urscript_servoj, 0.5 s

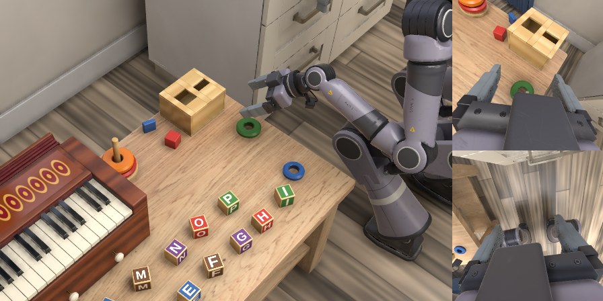R joints 87 4 -95 87 -93 85 -97, 402 30 222, 0 0 -100, 0 -100 0, 94. L joints -27 19 10 127 -7 -57 38, 374 416 128, 71 36 -61, 46 -89 1, 94. Torso joints 124. Camera -296 1362 1334, 39 -50 -78, -75 -66 5
servoj([1.5226, 0.0709, -1.6563, 1.5183, -1.6145, 1.4799, -1.6897]) # right
rq_move(0) # right
servoj([-0.4688, 0.3362, 0.1787, 2.2214, -0.1220, -0.9916, 0.6644]) # left
rq_move(0) # left
set_torso([0.124])

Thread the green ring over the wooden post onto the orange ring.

servoj([1.5313, 0.0718, -1.6500, 1.5214, -1.6073, 1.4869, -1.6884]) # right
servoj([-0.4676, 0.3433, 0.1820, 2.2359, -0.1138, -1.0087, 0.6633]) # left
set_torso([0.073])
